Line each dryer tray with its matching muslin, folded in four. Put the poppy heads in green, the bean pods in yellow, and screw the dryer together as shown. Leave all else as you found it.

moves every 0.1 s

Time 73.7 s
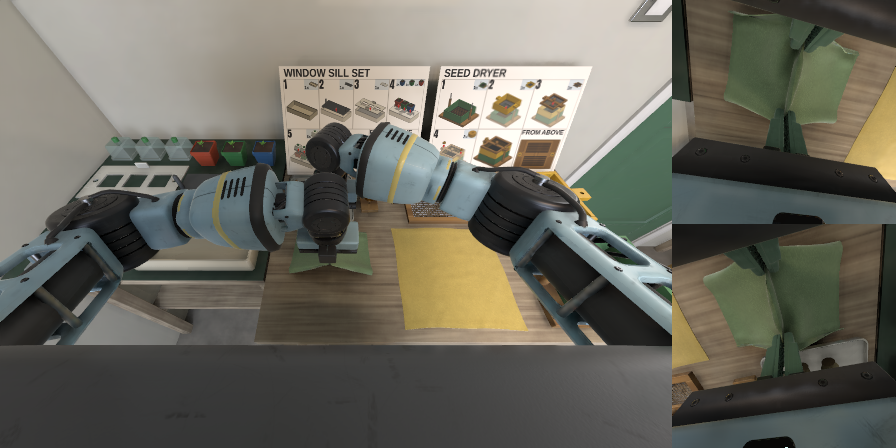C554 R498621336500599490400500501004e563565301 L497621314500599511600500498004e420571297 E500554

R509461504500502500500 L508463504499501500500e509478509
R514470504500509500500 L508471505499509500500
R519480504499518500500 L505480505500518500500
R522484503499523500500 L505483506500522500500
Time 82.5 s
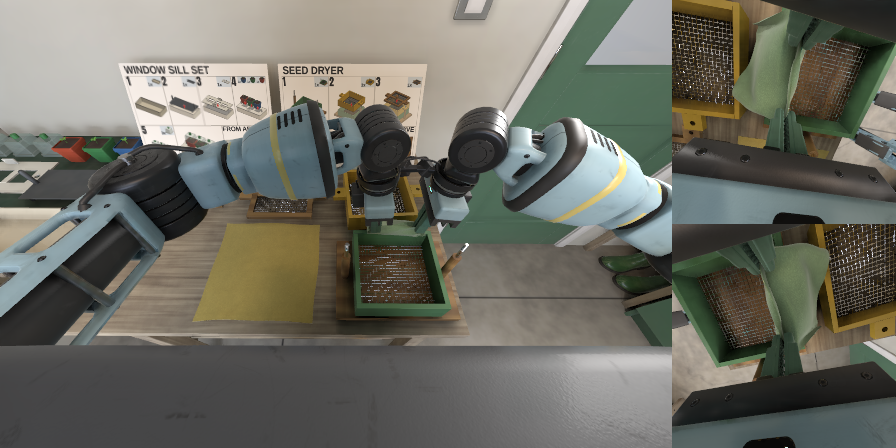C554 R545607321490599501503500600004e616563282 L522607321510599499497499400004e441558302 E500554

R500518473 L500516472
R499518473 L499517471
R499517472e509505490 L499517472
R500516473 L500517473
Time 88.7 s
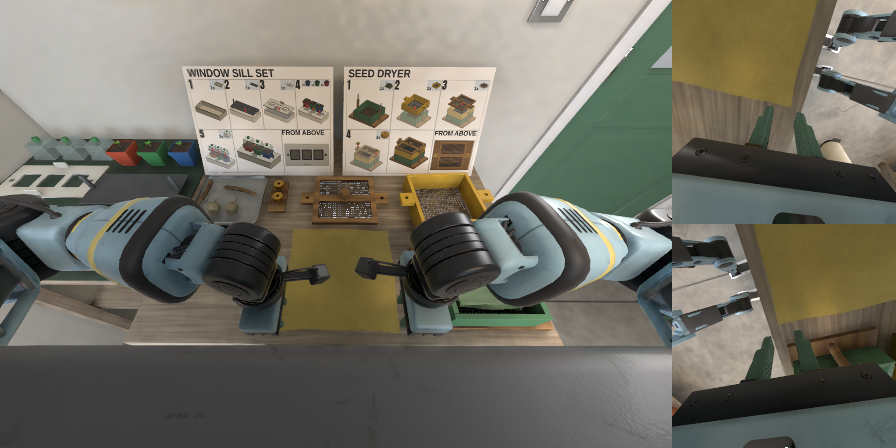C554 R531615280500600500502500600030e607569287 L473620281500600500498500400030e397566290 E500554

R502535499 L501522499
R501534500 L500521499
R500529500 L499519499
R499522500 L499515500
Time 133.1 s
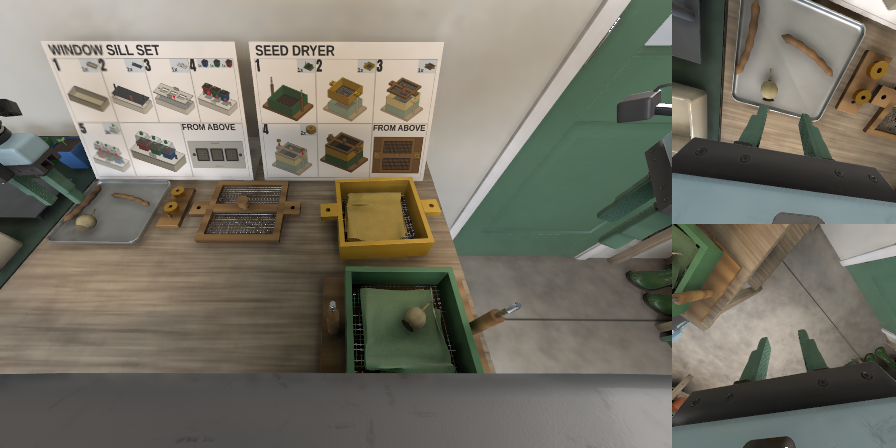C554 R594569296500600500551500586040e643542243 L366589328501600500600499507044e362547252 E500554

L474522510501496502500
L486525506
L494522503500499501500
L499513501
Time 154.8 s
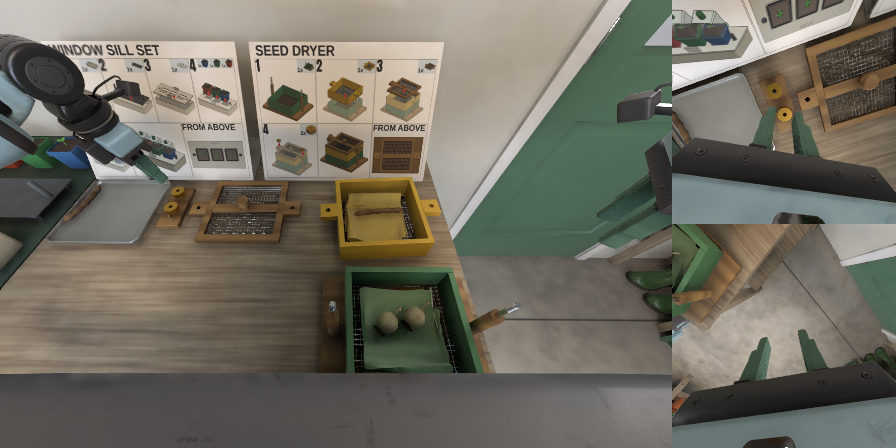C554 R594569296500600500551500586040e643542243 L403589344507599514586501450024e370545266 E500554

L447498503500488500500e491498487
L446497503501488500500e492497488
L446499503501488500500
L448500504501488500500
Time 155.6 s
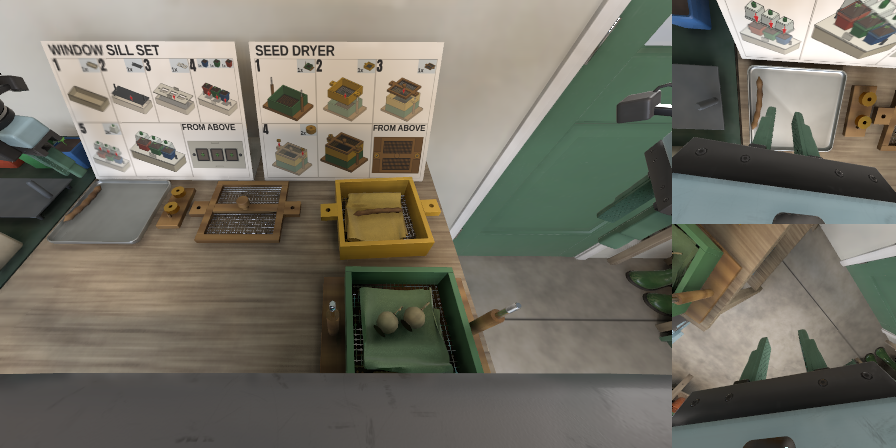C554 R594569296500600500551500586040e643542243 L358589347503598519599500484024e367544261 E500554

L472522501500494500500
L485526501501497500500
L494525500e499506499
L498514500500500501500
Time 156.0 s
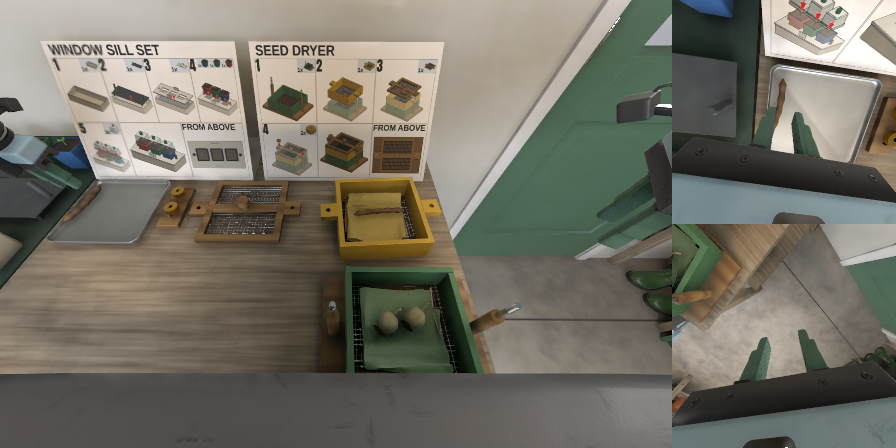C554 R594569296500600500551500586040e643542243 L350599347502598519600500490024e367547261 E500554

L500504500
hold
hold
hold
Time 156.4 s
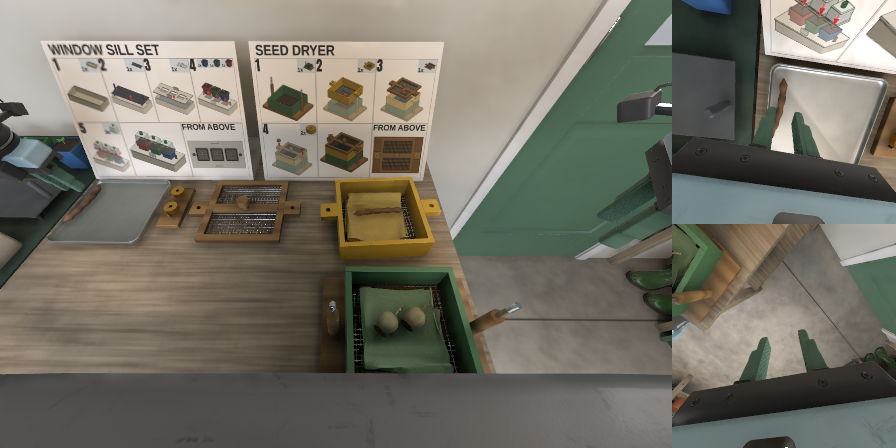C554 R594569296500600500552500586040e643542243 L350600347502598519599500490024e368547262 E500554

L501509500500500500497
L501518500
L501519500
L500516500
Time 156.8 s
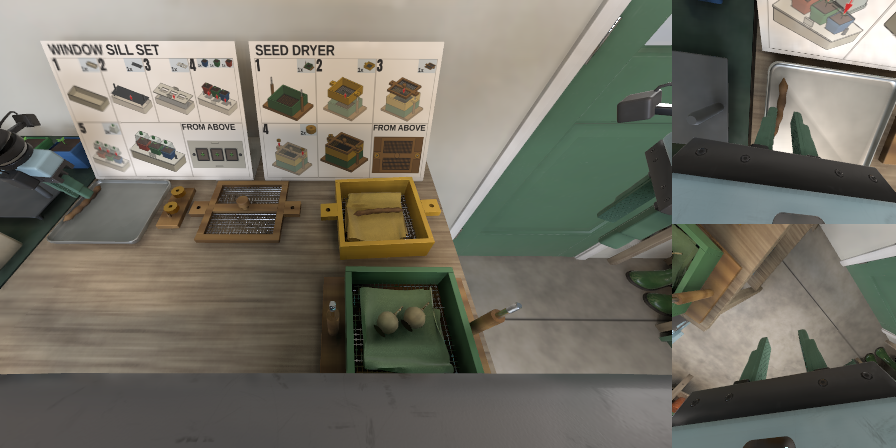C554 R594569296500600500551500586040e643542243 L350606347502598519599500490021e368549262 E500554

L500514500
L500513500
L500508500
L500507500500500500497
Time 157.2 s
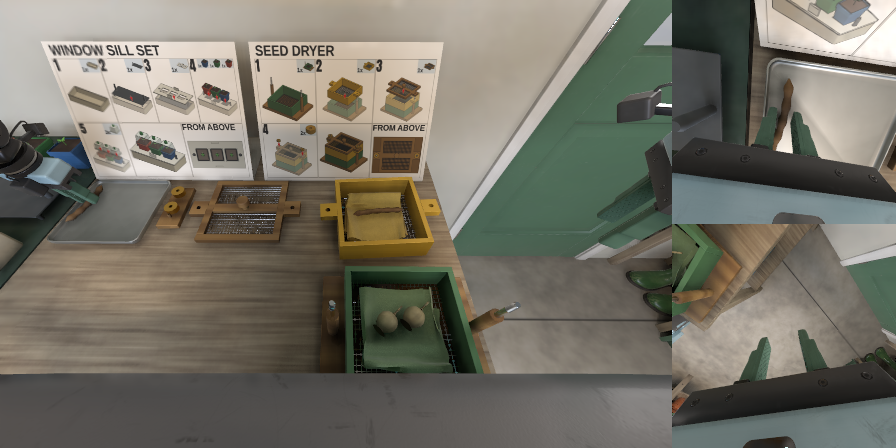C554 R594569296500600500551500586040e643542243 L350611347501598519599500490021e368551262 E500554

hold
hold
L500499499500500500497
hold
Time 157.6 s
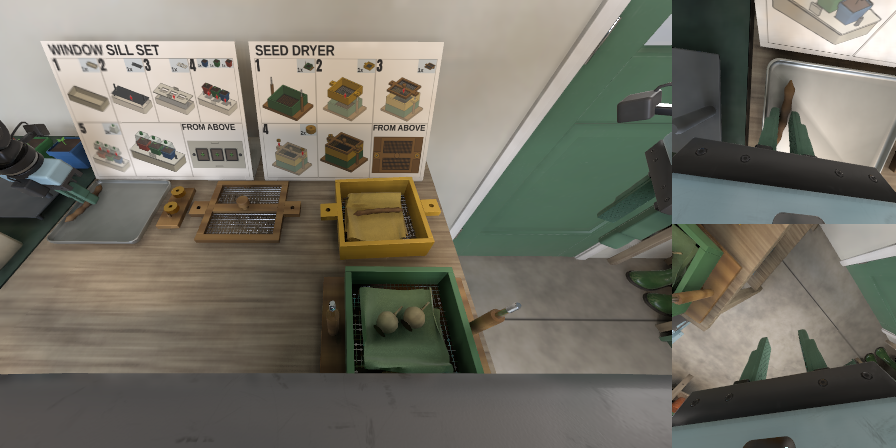C554 R594569296500600500551500586040e643542243 L350611347502598519599500490015e368552262 E500554

L500500500500500500497
hold
L500500500500500500497
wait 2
L500493500
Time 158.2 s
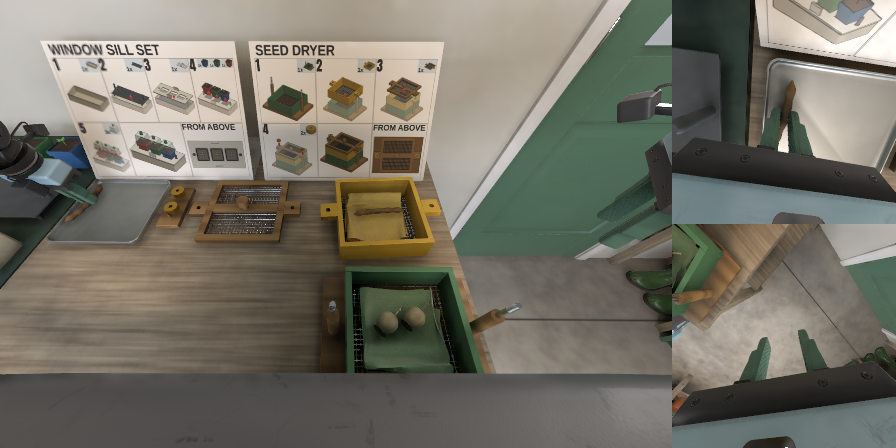C554 R594569296500600500551500586040e643542243 L350611347502598519599500490012e368552261 E500554

L500480501
L500472500
L500473500
L500480499
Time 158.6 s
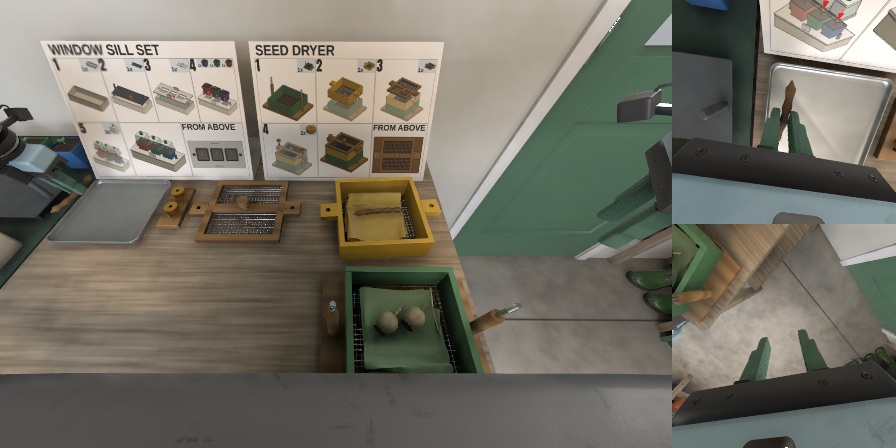C554 R594569296500600500551500586040e643542243 L350601347501598520599501490012e367548261 E500554

hold
L500498500
hold
hold
hold
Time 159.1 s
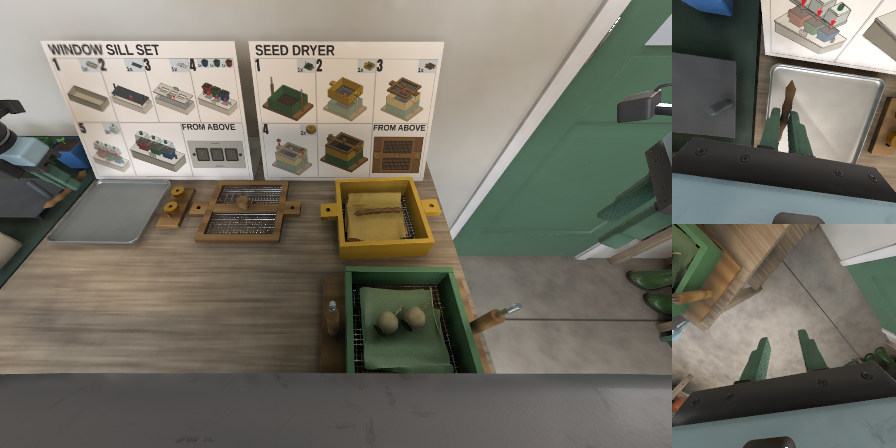C554 R594569296500600500551500586040e643542243 L350599347502598519599500490012e367547261 E500554

L518492499
L536484498500501500500e494491492
L548483496499505500500e495491492
L553488494499509500500
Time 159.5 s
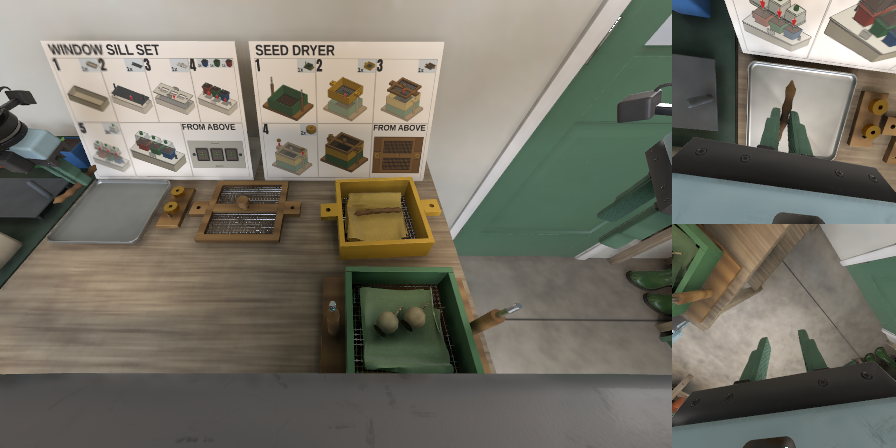C554 R594569296500600500551500586040e643542243 L363593346502598519599501487012e365545259 E500554

L556494494498512500500
L557497494498513500500
L557499493499514500500
L556500492499514500500
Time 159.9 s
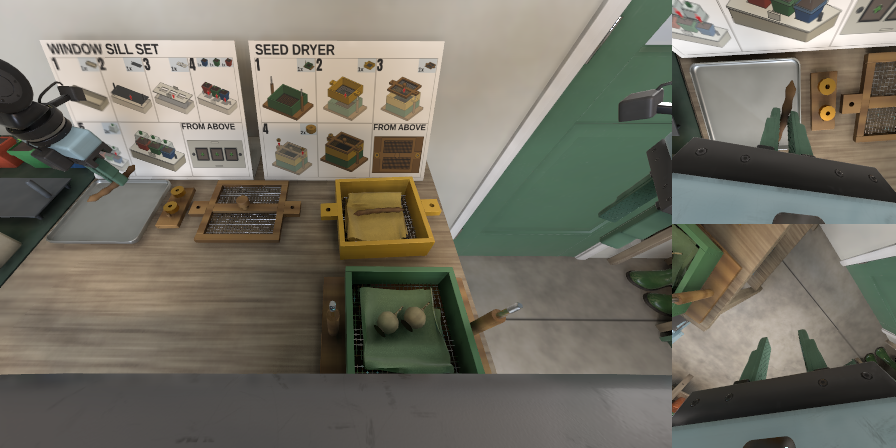C554 R594569296500600500552500586040e643542243 L387591343504598517595501469012e366545259 E500554

L555500492499513500500
L554500493498513500500e509500513
L554499493498514500500e511497516
L554498492499514500500
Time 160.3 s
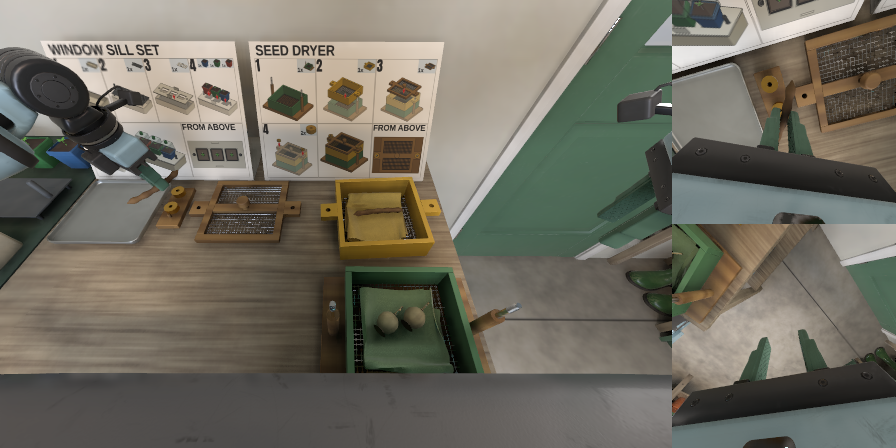C554 R594569296500600500551500586040e643542243 L410591340507599514587501450012e370546265 E500554

L554499492499513500500
L554499494499513500500
L555499493500514499500
L556498492500514499500
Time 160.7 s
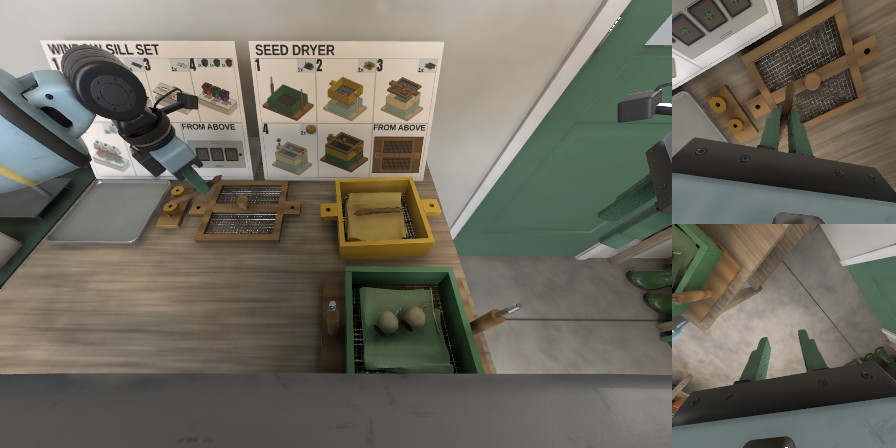C554 R594569296500600500551500586040e643542243 L434591336509599511575501434012e377547274 E500554

L555498493500513499500e526500524
L555499495499513500500e529497525
L554499495499514499500
L555500493500514499500
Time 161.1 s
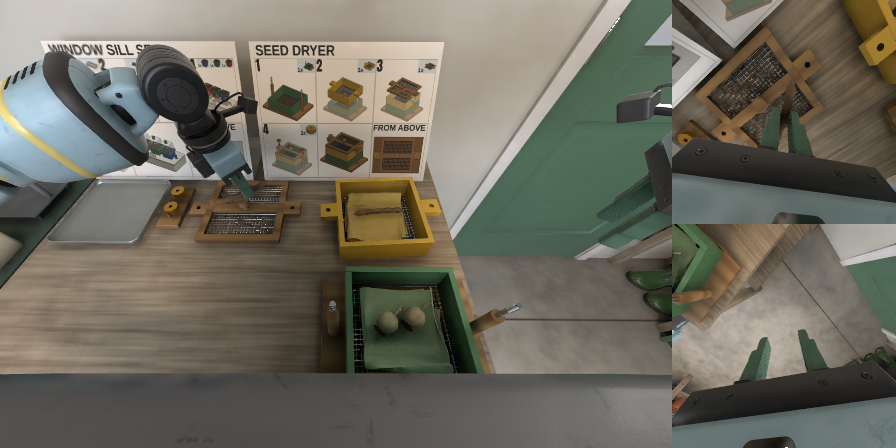C554 R594569296500600500551500586040e643542243 L458590334512599508560499420012e389547284 E500554

L554499493501513499500
L554500493500513499500
L554499494500513499500e540498519
L555499494500513499500e542496517
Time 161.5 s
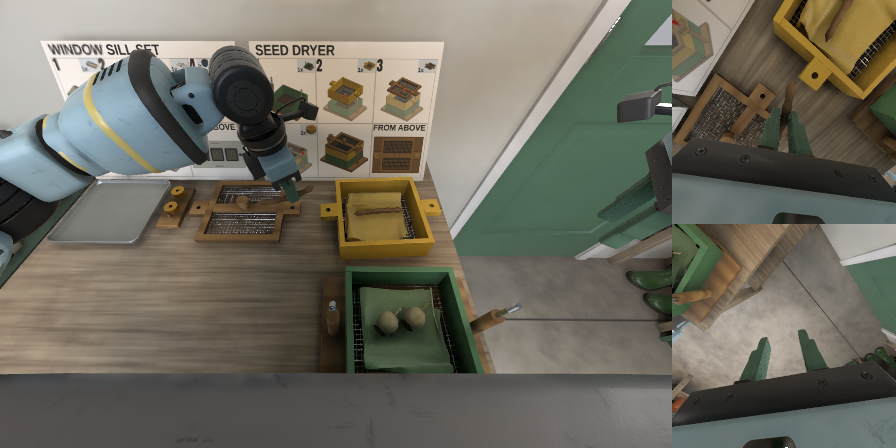C554 R594569296500600500552500586040e643542243 L481590331514599506543499410012e406548293 E500554

L555498494501514499500e544497515
L555499493501514499500e544499512
L553499493501513498500e543500509
L553500493501513498500e545498507
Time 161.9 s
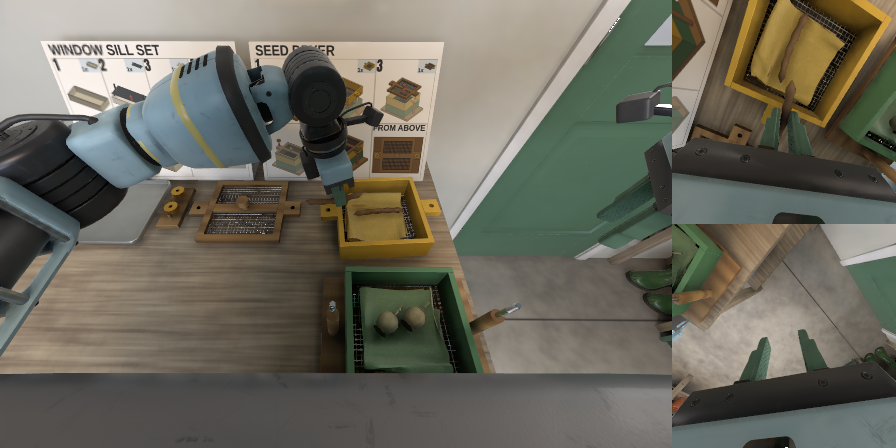C554 R594569296500600500551500586040e643542243 L505590328517599504524499403012e425547299 E500554

L551506494501514498500
L547513494501514498500
L534521495500509499500
L520527497
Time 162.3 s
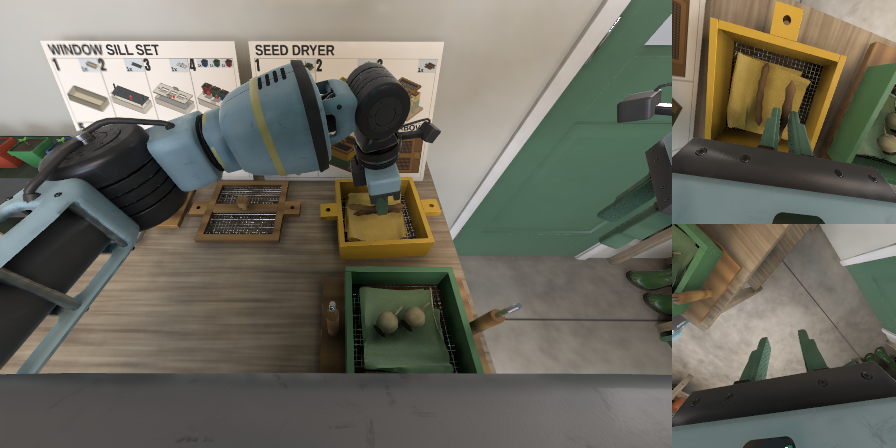C554 R594569296500600500552500586040e643542243 L524595326519598501506500400012e442549299 E500554

L509528499
L503526500501500499500
L501518501
L500512500
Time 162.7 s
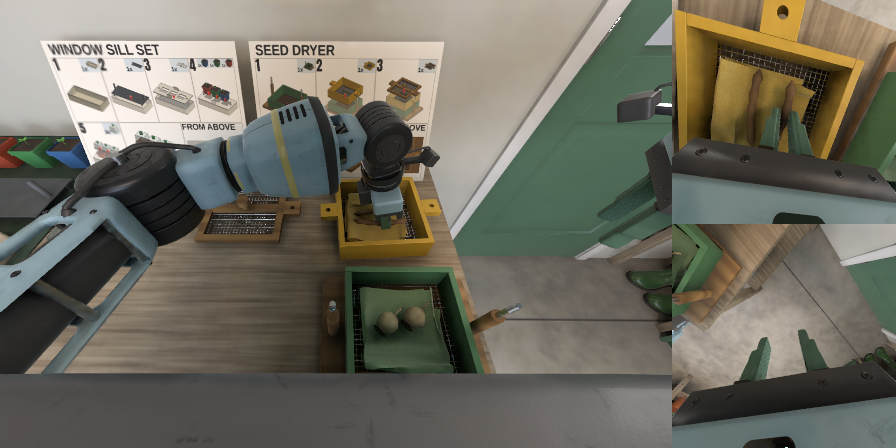C554 R594569296500600500551500586040e643542243 L527605325519598501505500400012e444555299 E500554

L500508500500500500500
L499508499500500501511
hold
L500502500500500500500
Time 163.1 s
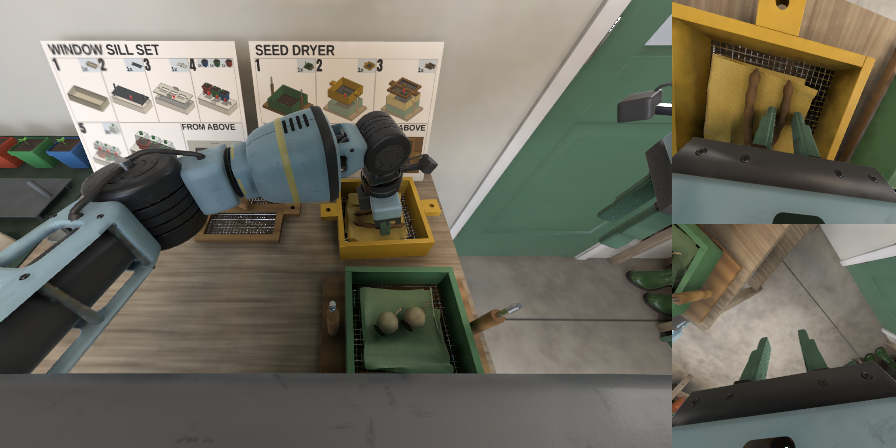C554 R594569296500600500551500586040e643542243 L527608325519598501505500400023e444556298 E500554

hold
hold
hold
R489504510500505500486 L500485500
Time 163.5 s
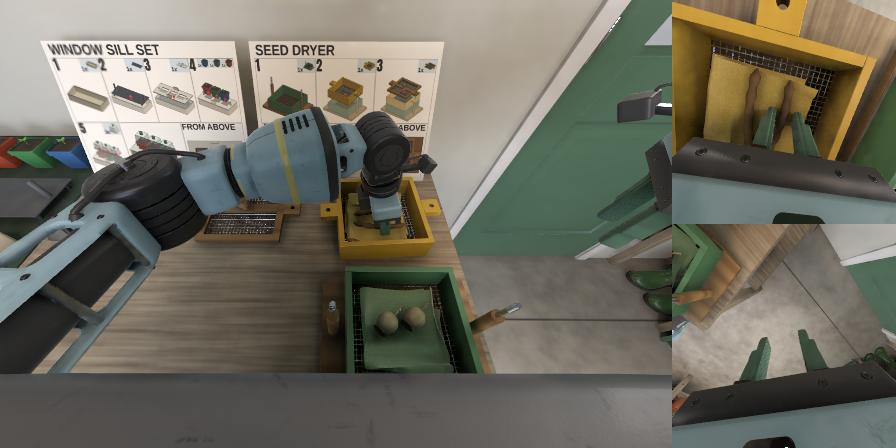C554 R594569297500600500552500585040e643542243 L527608325519598501505500400023e444557298 E500554

R478507521500510500500e489503529 L499471500e499482503
R469510528500513500500e483504538 L497466502e497479503
R465512531500515500500e479505541 L493470503499498500506e494484502
R463513533500516500500e477500540 L488480503498489501500e493489502
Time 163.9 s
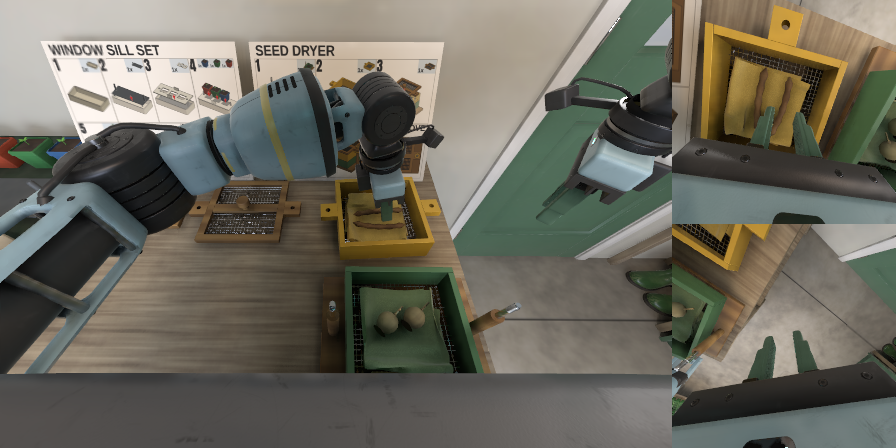C554 R580574309500600499568500573026e636544258 L525595326519598501508499400029e443549299 E500554

R464512534501516500500e475499538 L483492505496478503500
R463512535501516500500e471502538 L478497506495470504497
R462513535500516500500e468505537 L473498506494465504500
R462513535501516500500e466505534 L471497507495464504500
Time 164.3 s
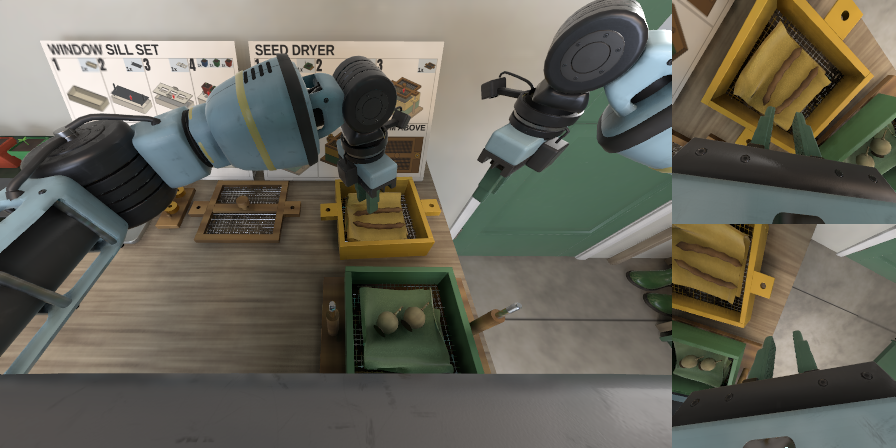C554 R564579324500600499584500554026e623544275 L514593328513599501552494415026e437547300 E500554

R463514534501516500500e466505530 L470499507495464504500
R464513533501516501500 L470499508496464504500
R464512533500516501500 L469500508496464504500
R464511533500516500500 L469499508497464504500
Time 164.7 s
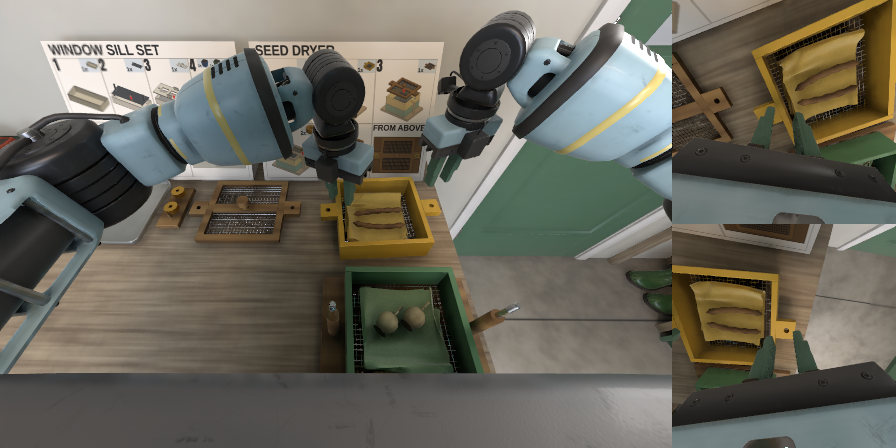C554 R548585338500600499595501532026e607546287 L501592332507600500589494454026e429547299 E500554

R463512533501517500500 L468499507498464505500
R463513532501516500500 L472499506498467504500e484495498
R466514530501515500500 L477500505499471503500
R474515523501511500500 L483505504500480503500
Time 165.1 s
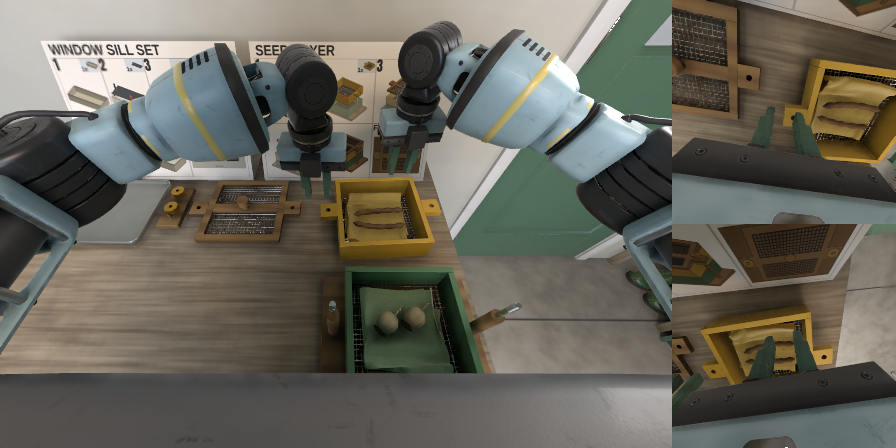C554 R533591351500600500600500510026e588548296 L490593334501600500600499499026e422546298 E500554

R484516514501507500500 L490510502500489502500
R494511507 L496508501
L499503500500499500500
hold
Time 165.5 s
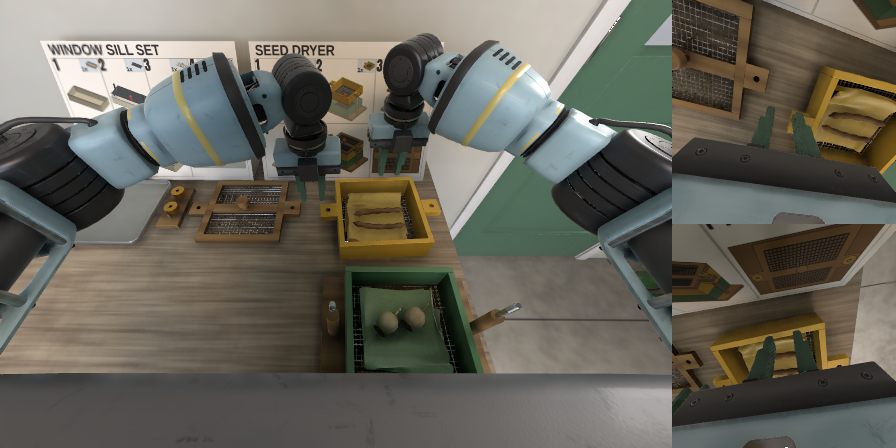C554 R530594354500600500600500506026e582549298 L488595335500600500600500505026e421547298 E500554

L501500500
hold
B495495500
L500500500 B488487500
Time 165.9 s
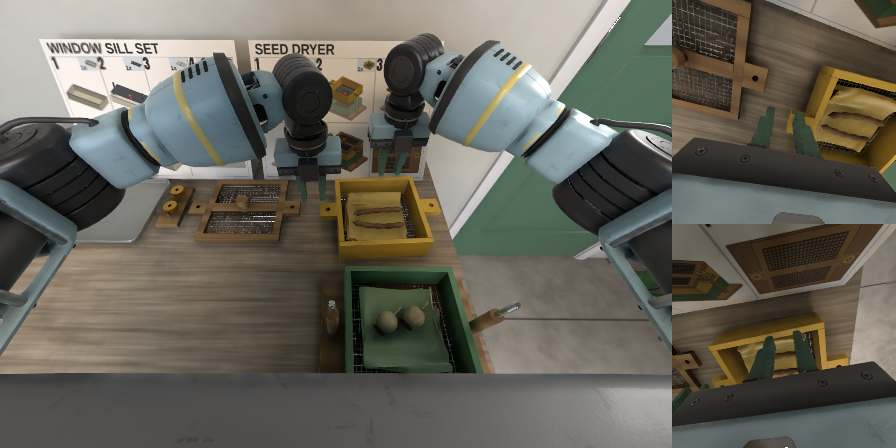C554 R531595354500600500600500506026e582549297 L489595335500600500600500505026e421547298 E500554

B481479500
B477474500
B477473500
B480478500
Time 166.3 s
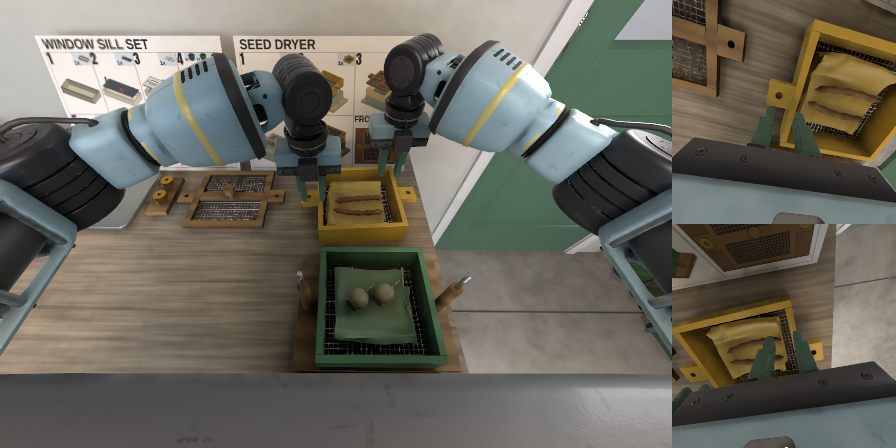C554 R530594354500600500600500506026e581549299 L488595335500600500600500505026e419548299 E500554

B487486500
R498501501500501500500 B495494500
hold
hold
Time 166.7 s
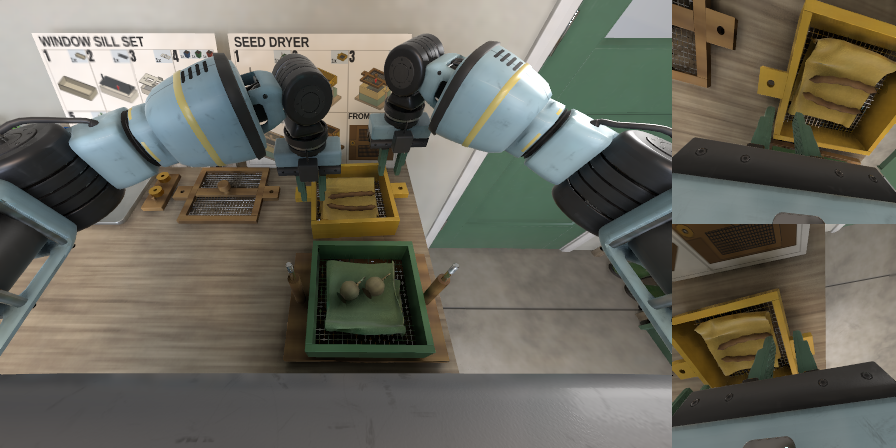C554 R530595354500600500600500505026e583549297 L488595335500600500600500505026e421547298 E500554

hold
hold
hold
hold
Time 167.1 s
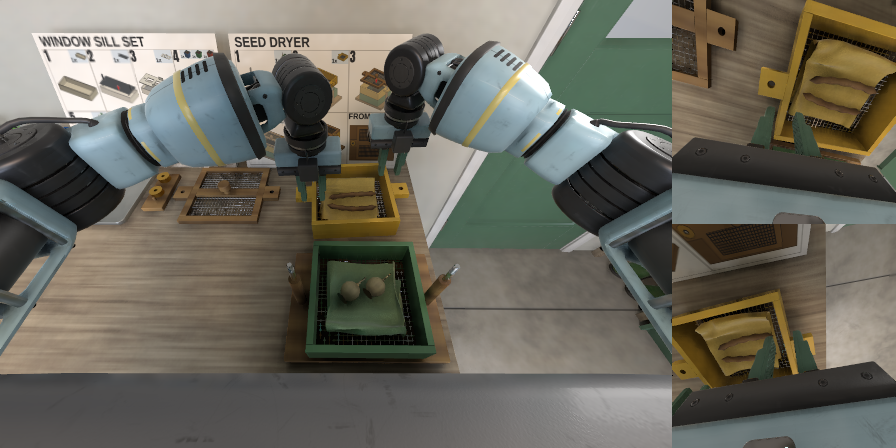C554 R530595354500600500600500505026e582549298 L488595335500600500600500505026e421548298 E500554

R500502500 L500501500
R500508500 L501507500
R500515501 L502514500
R500517501 L501516500
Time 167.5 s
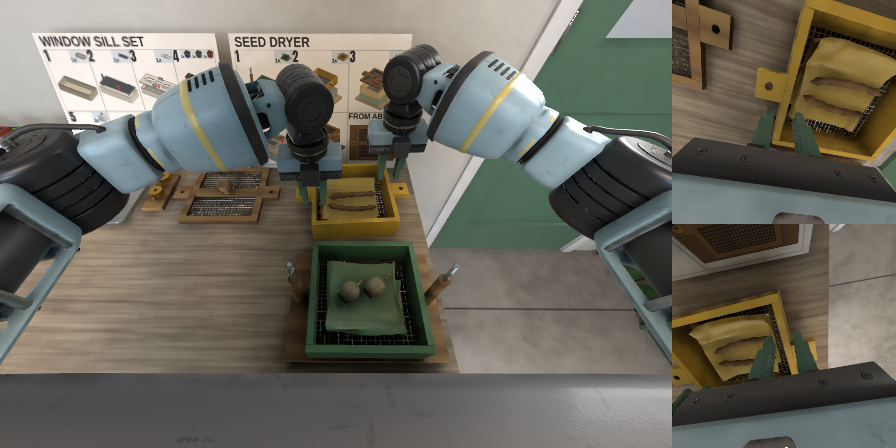C554 R530599354500600500600500505026e582551297 L489599335500600500600500505026e421549298 E500554

R500516500 L500515500
R500515500 L500514500
R501513500 L500513501
R501508500
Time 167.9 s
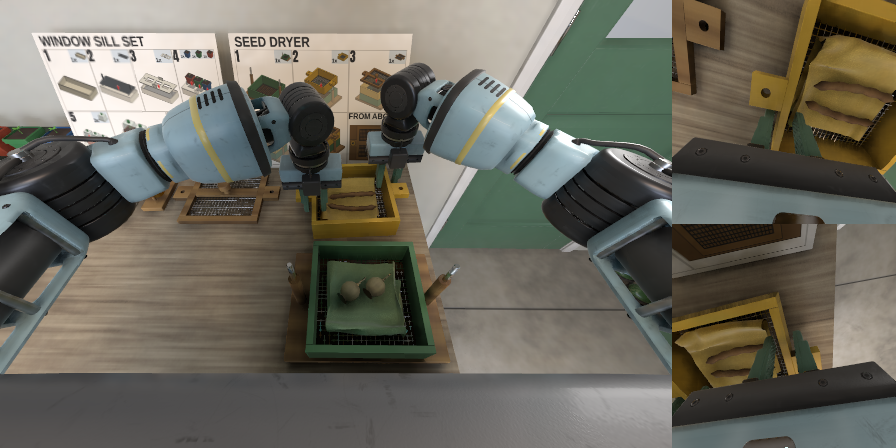C554 R531605354500600500600500505026e582554297 L489605335500600500600500505026e421552298 E500554

L500503500
hold
R500500500500500500474 L500500500500500500474
hold
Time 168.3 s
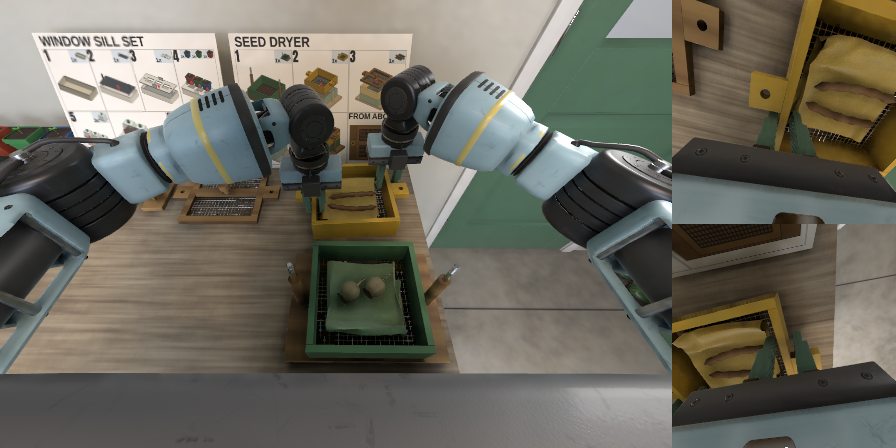C554 R531605354500600500600500505017e582555297 L489605335500600500600500505011e422553298 E500554

hold
hold
hold
hold
R499483498 L500483498
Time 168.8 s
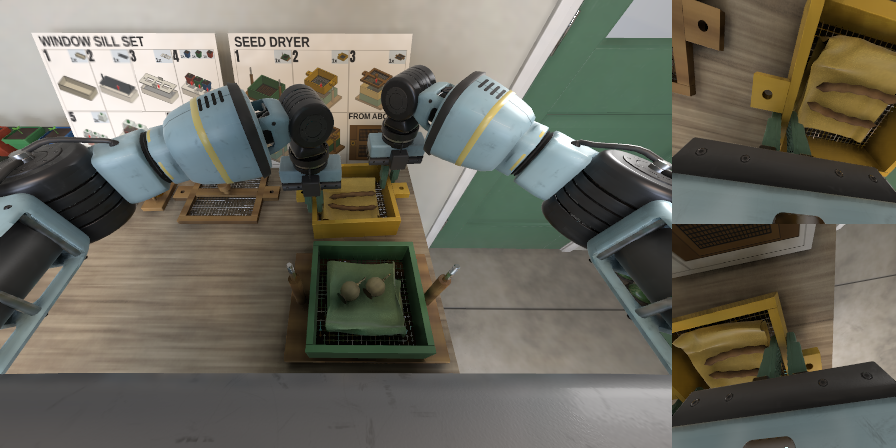C554 R531605354500600500600500505009e582555297 L489605335500600500600500505009e421553298 E500554

R499465496 L500465496
R499452495 L500453494e498475502
R499452493 L499452492e497473501
R500451487e507473500 L499451487
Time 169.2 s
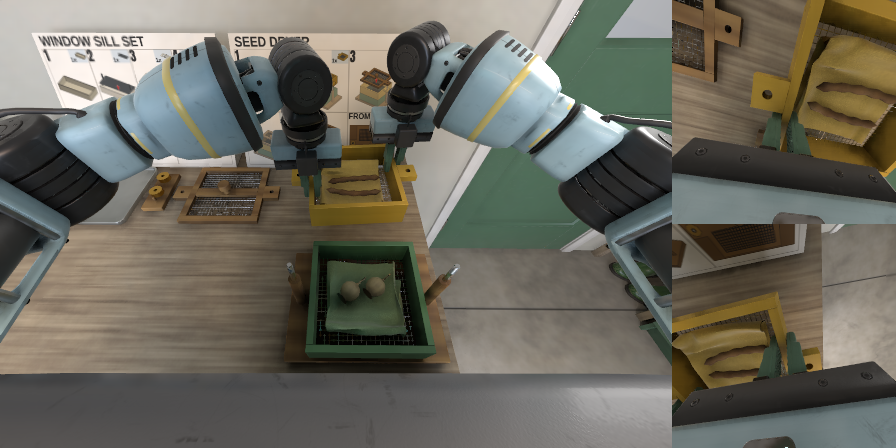C554 R531588352500600501600500506009e584547297 L488588333500600500600500506009e420544298 E500554

R501455479e515468497 L500454480e495471498
R503467466500501500500e525469492 L502465467500501500500e492471497
R505479454500502500500e531478488 L503476455500502500500e490479497
R506487447e532482486 L503486449e488480495
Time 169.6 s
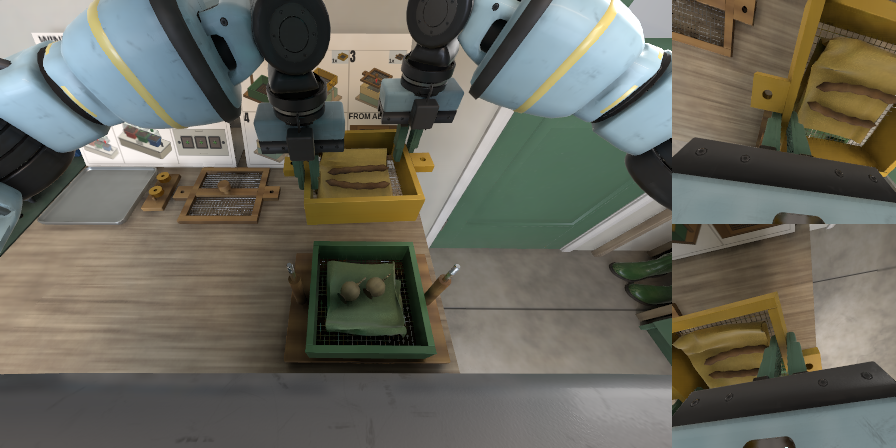C554 R532573338499600501600500504009e593535294 L489573320499600501600501505009e417533297 E500554

R505491446499502499500e529486486 L503491448499503499500e489482494
R504493445499503499500e525492487 L502493447e493489497
R503494443e521495488 L502493446499503500500e498493497
R504493444499502500500e519495489 L503491447499503500500e502490499
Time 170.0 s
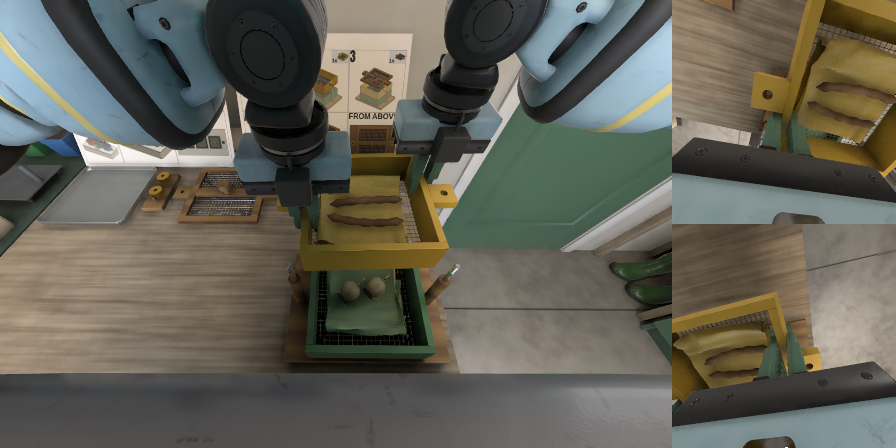C554 R533569314500600501600500502009e604531289 L490569297500600501600500503009e414527295 E500554

R505495445499502500500e516495490 L503493448499503500500
R504500453499502500500 L503498456
R503506465 L502504467499502500500
R501513481 L501512483
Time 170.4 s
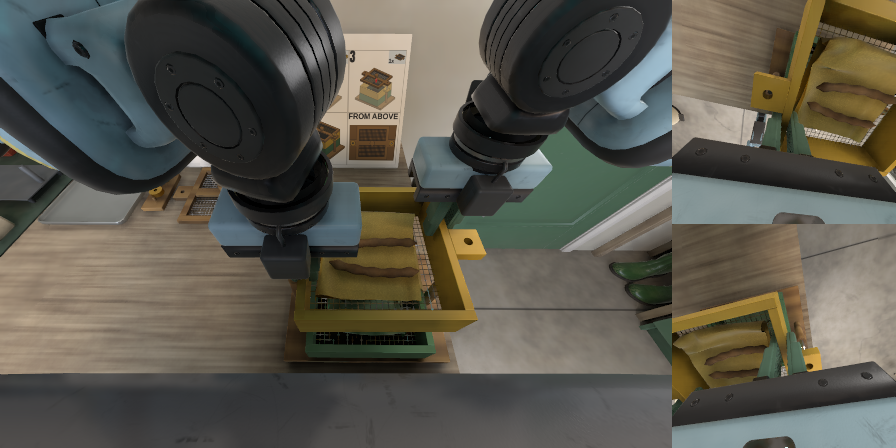C554 R535569295499600501600501500009e610530285 L491569278500600500600500500009e417524296 E500554

R500516494 L501516494
R500512499 L500511500
L500504500500501500500
hold
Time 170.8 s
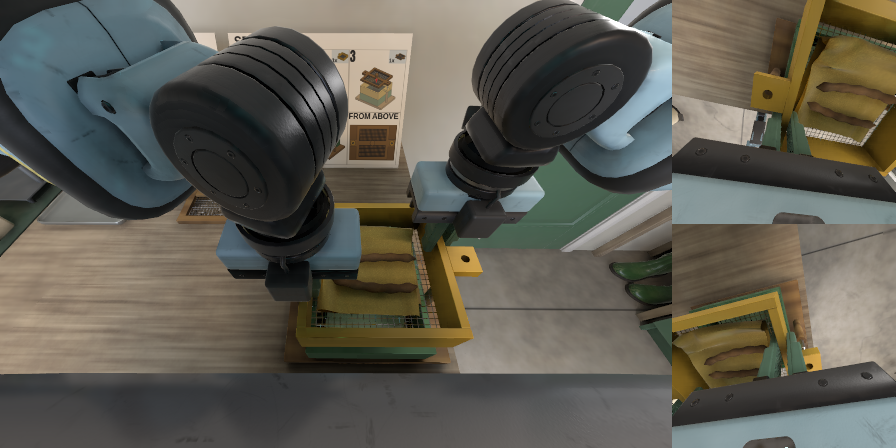C554 R535574293500600500600500499009e611533285 L491573276500600500600500500009e417527296 E500554

hold
hold
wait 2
R499500500500501500500 L500500500
R498501500 L499501501500502500500
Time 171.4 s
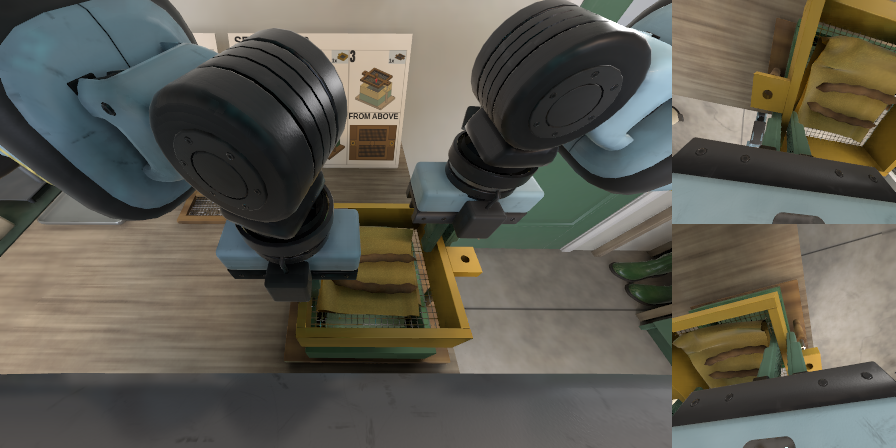C554 R535574293500600500600500499009e610533285 L491573277500600500600500499009e417527296 E500554

R498503500 L499503501
R499505500500501500500 L500504501
R499506500 L501505500
R500506500 L501505500
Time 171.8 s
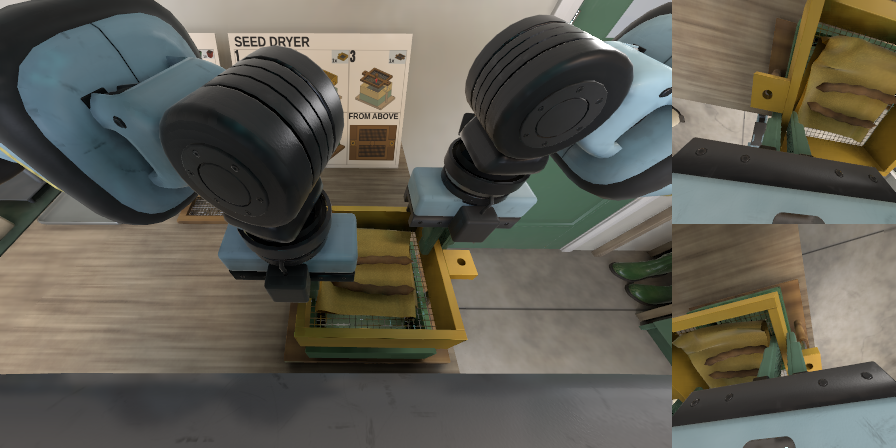C554 R534576293500600500600500498009e610534285 L491576277500600500600500498009e417528296 E500554

R499505500 L501505500
R499505500 L500505500
R499506500 L500505500
R500506500 L501505500
